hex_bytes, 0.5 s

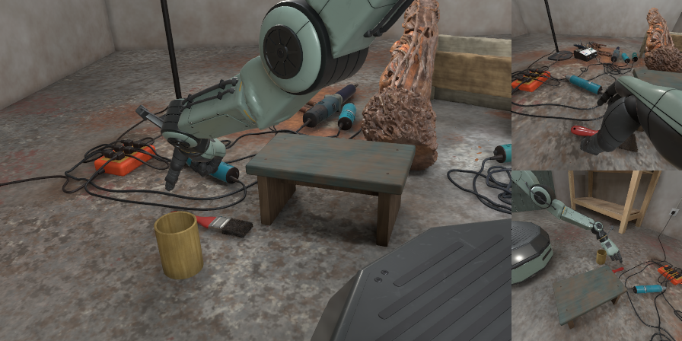R -194 460 930, -44 85 28, 54 0 84, 56, tips 20 5 149, 19 107 150, 8 52 89, -13 48 80. Camera 606, -4 45 89, 100 8 0

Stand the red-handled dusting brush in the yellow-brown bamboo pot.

7828038CB800800800845800800800800800800800800800800800800
